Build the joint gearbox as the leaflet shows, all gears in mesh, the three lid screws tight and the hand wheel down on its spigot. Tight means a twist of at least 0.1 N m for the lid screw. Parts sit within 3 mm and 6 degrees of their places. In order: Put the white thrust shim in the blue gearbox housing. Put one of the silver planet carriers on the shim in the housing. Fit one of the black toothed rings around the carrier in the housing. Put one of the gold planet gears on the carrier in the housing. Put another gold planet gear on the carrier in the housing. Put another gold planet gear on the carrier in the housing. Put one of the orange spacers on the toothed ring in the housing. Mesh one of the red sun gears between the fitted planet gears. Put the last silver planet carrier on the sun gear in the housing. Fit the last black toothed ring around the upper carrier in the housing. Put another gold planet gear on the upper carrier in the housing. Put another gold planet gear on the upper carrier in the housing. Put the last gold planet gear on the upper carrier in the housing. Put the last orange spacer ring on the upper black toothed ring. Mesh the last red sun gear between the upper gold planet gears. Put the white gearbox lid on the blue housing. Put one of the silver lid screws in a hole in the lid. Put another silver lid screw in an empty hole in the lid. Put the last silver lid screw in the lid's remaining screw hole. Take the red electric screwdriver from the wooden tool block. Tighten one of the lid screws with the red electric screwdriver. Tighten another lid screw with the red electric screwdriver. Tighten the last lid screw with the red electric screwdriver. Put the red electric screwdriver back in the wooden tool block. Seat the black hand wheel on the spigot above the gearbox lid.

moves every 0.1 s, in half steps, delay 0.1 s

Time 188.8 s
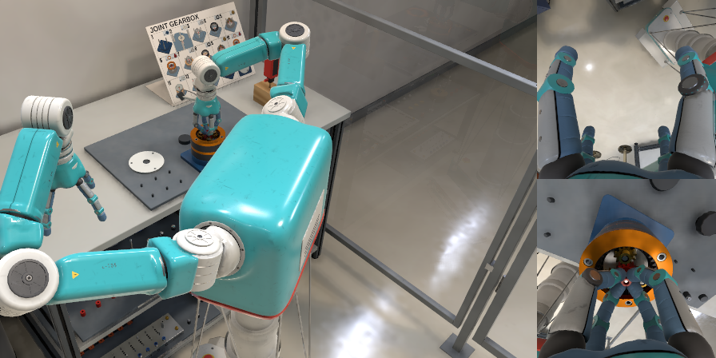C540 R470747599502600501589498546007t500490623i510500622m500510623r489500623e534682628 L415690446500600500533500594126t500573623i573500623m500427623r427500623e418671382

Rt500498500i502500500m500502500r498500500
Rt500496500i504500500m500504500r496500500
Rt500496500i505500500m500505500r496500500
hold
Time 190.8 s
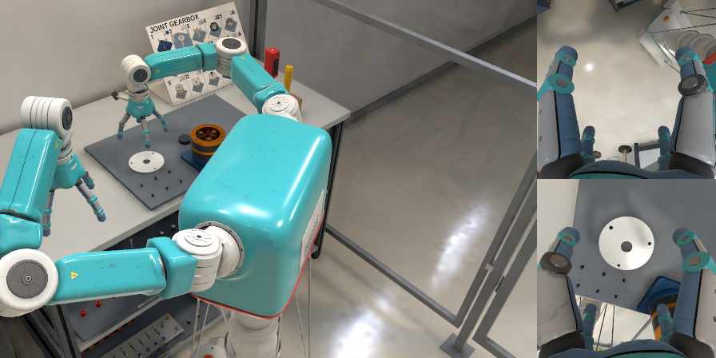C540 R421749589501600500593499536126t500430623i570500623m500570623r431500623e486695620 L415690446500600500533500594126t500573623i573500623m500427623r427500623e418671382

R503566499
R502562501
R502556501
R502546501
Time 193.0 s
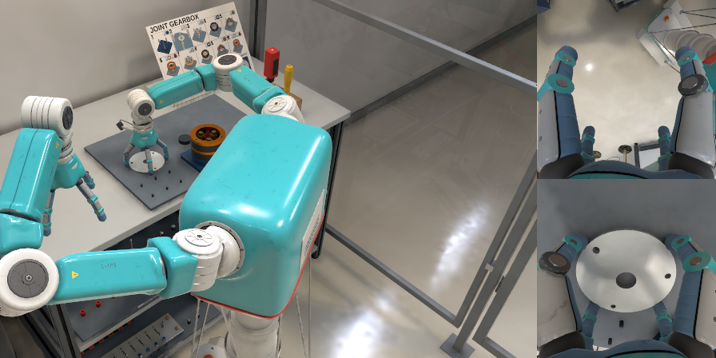C540 R422772589500600500593500536108t500439624i561500624m500560624r440500624e486705620 L415691446500600500533500594126t500573623i573500623m500427623r427500623e418671382

R503414499
R503410499e502450501
R504410500t500508501e504452500
R507410499
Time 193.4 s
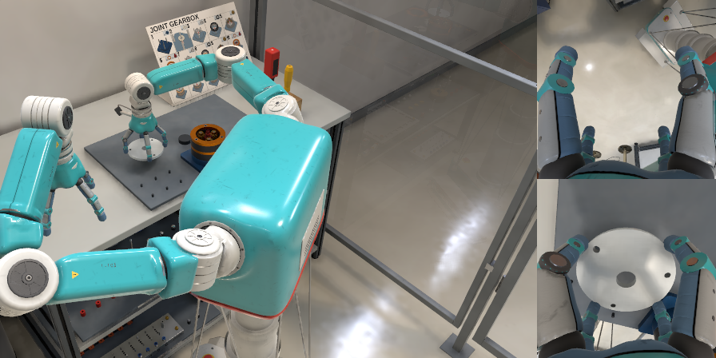C540 R422754589500600500593500536107t500439624i560500624m500559624r440500624e487695621 L415690446500600500533500594126t500573623i573500623m500427623r427500623e418670382

R517414501500492500500
R532424506500484500500
R561452511500478500500
R590482516500476500500
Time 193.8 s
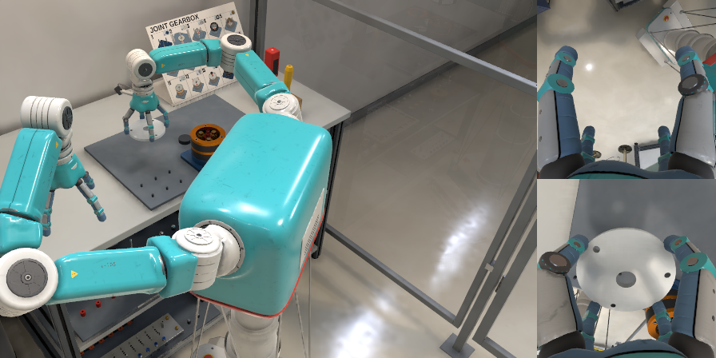C540 R427738590500600500590500543107t500439624i560500624m500559624r440500624e494688623 L415691446500600500533500594126t500573623i573500623m500427623r427500623e418670382

R603494520500474500500
R604496523500474500500
R603498520501476498500
R602498517499476497500
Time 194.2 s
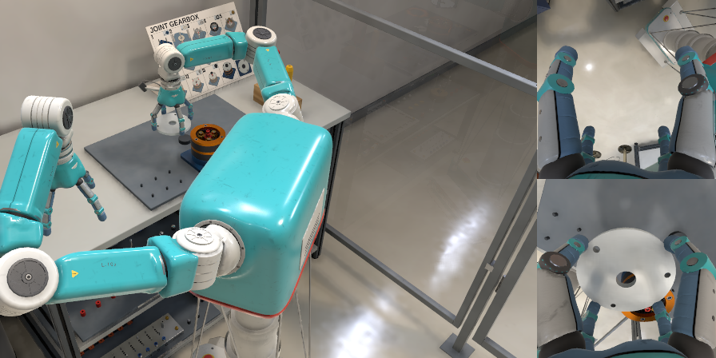C540 R449737595499600500580500560107t500439624i560500624m500559624r440500624e517684629 L415690446500600500533500594126t500573623i573500623m500427623r427500623e418671382

R596502517498474499500
R584506518500476500500
R558516514500482500500
R528524507498486499500
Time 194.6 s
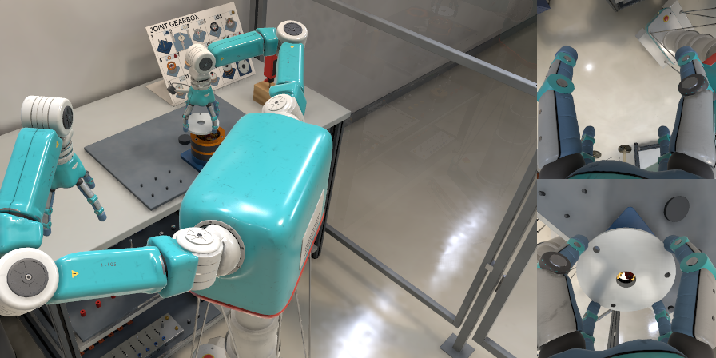C540 R469739599499600500568500574107t500439624i560500624m500559624r440500624e537679627 L415690446500600500533500594126t500573623i573500623m500427623r427500623e418670382

R507520503
R500512500501498498500
R500506500
R500504500
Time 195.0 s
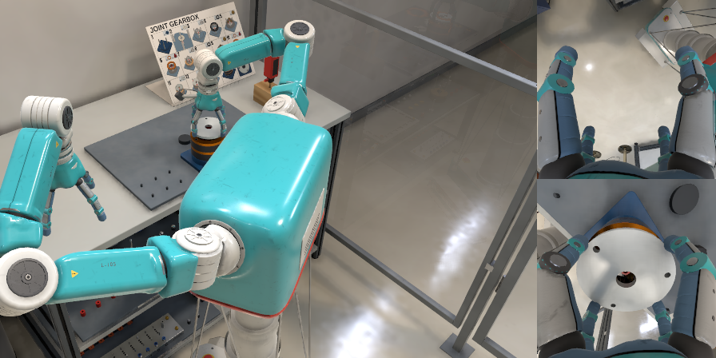C540 R471743599500600500564500577107t500439624i560500624m500559624r440500624e537680627 L415691446500600500533500594126t500573623i573500623m500427623r427500623e418670382

hold
hold
hold
hold
R501500498499500502500
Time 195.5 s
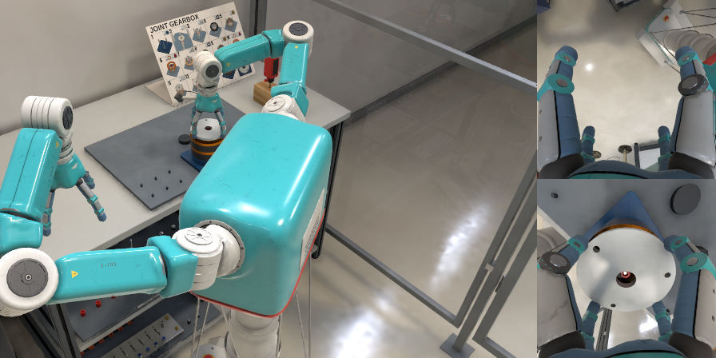C540 R471744599500600500564500577107t500439624i560500624m500559624r440500624e536680627 L415690446500600500533500594126t500573623i573500623m500427623r427500623e418670382

R501504498
R501506498
R501504498
R503504499
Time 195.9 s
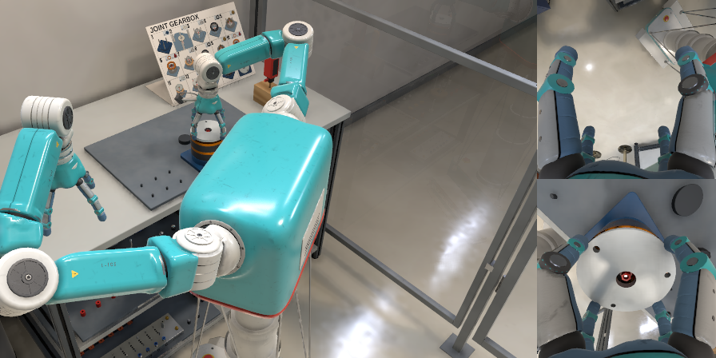C540 R470746599500600500564500577107t500439624i560500624m500559624r440500624e536681627 L415690446500600500533500594126t500573623i573500623m500427623r427500623e418670382

R503504499
R503502499
R501502498
hold
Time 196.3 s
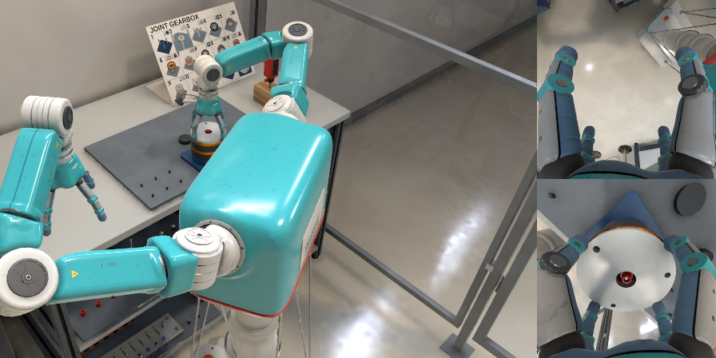C540 R471747599500600500564501577104t500440624i559500624m500558624r441500624e536681628 L415690446500600500533500594126t500573623i573500623m500427623r427500623e418670382

R502498501t500511500i483500500m500484500r517500500
R500498500m500485500r517500500
R502496501t500510500i484500500
Rt500510500i484500500m500484500r517500500
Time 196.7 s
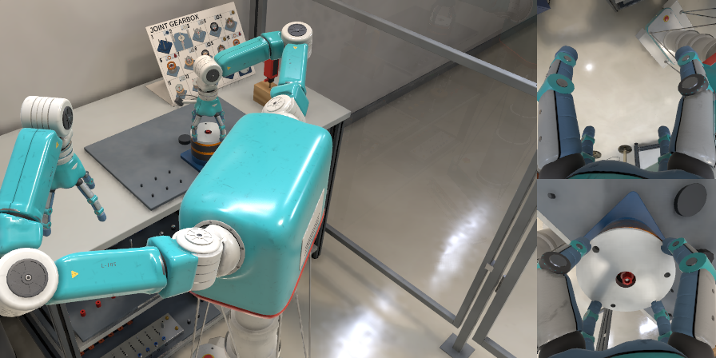C540 R470747599500600500564500577100t500442624i556500624m500556624r443500624e536681628 L415690446500600500533500594126t500573623i573500623m500427623r427500623e418670382

hold
Rm500485500
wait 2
R502496501
R501496503
hold
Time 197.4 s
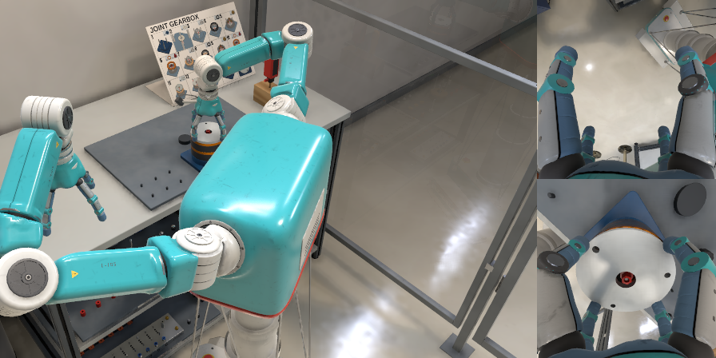C540 R471747599500600500564501577104t500440623i559500623m500558624r441500623e536681628 L415690446500600500533500594126t500573623i573500623m500427623r427500623e418670382

R500498500
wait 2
Rr519500501
Rt500506501i491500501m500492501r509500501
Rt500499500i501500500m500501500r499500500
Rt500498500i502500500m500502500r498500500
Rt500497500i503500500m500503500r497500500
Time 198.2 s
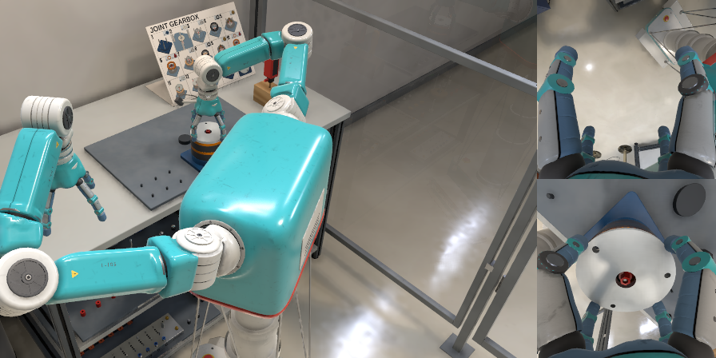C540 R470747599500600500564500577110t500437623i562500623m500561623r438500623e536681628 L415690446500600500533500594126t500573623i573500623m500427623r427500623e418670382

Rt500497500i503500500m500503500r497500500
Rt500494500i506500500m500506500r494500500
Rt500496500r496500500
Ri503500500
hold
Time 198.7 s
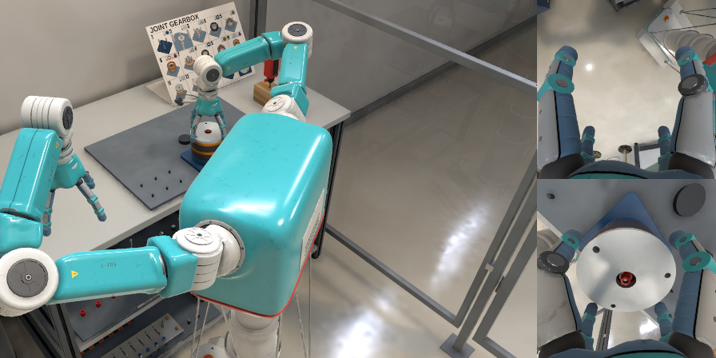C540 R470747599500600500564501577122t500432623i568500623m500567623r433500623e536681628 L415690446500600500533500594126t500573623i573500623m500427623r427500623e418670382

Rt500502500i499500500r501500500
R506478501500504500500t500513500i491500500m500491500r509500500
R512450503500512500500t500513500i488500500m500488500r512500500
R536448513500520500500t500510500i488500500m500489500r512500500
R568468525501526498500t500506500i489500500m500489500r512500500
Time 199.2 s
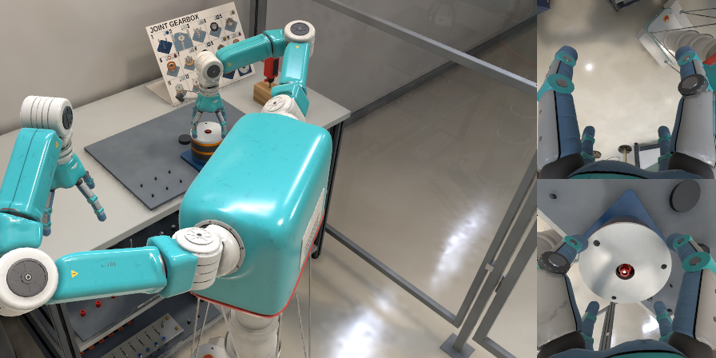C540 R472741600500600500569501573102t500443623i559500623m500558623r442500623e542677625 L415691446500600500533500594126t500573623i573500623m500427623r427500623e418670382

R588486533501530498500t500504500i488500500m500489500r512500500
R595494534500530500500t500504500i488500500m500489500r512500500
R584510529500530500500t500505500i488500500m500489500r512500500
R562532523500528500500t500507500i488500500m500488500r512500500
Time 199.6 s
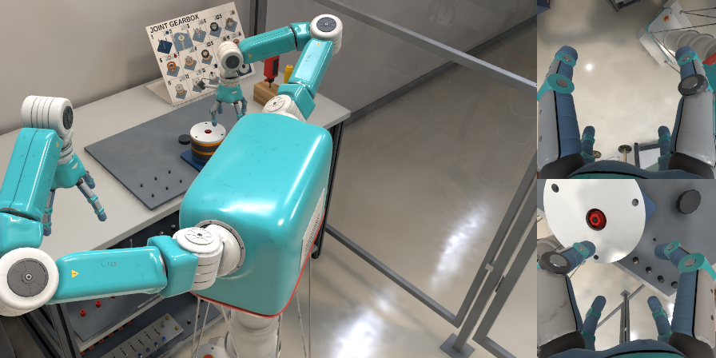C540 R491739607500600500583500555084t500449623i545500623m500546623r455500623e563667613 L415690446500600500533500594126t500573623i573500623m500427623r427500623e418670382

R536550517500520500500t500509500i488500500m500488500r512500500
R514560509500510500500t500509500i488500500m500488500r512500500
R502562501t500512500i488500500m500487500r512500500 L500498500
R500562500t500512500i495500500m500492500r505500500
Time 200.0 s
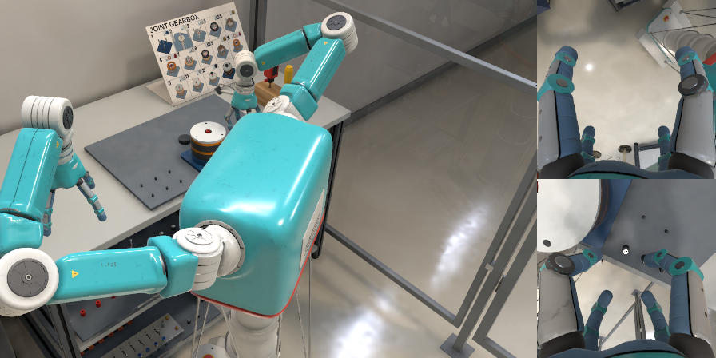C540 R498751610500600500590500545061t500459623i532500623m500533624r469500623e562666613 L415690446500600500533500594126t500573623i573500623m500427623r427500623e418671382

R501554498t500512500i494500500m500494500r506500500
R501540498t500509500i498500500m500498500r501500500
R501526498t500503499i492500498m500492498r508500498
R503514499t500503500i498500500m500498500r502500500
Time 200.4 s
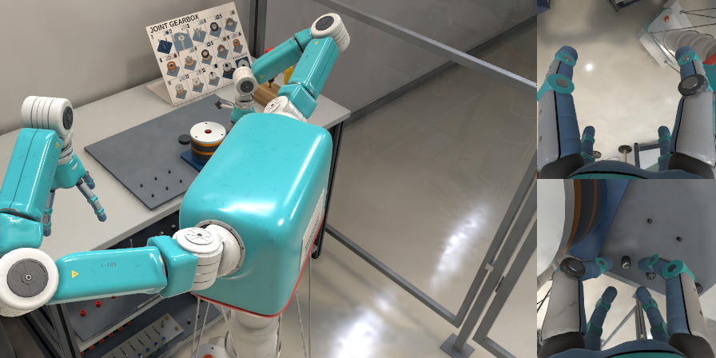C540 R498763610500600500589500545040t500472623i526500623m500526624r475500623e558669617 L415691446500600500533500594126t500573623i573500623m500427623r427500623e418671382

R502508501t500503500i496500499m500496499r504500499
R502506501t500507498i493500497m500492497r507500497
Rt500501500i499500500m500499500r501500500
R501498498t500500501i503500501m500503501r497500501
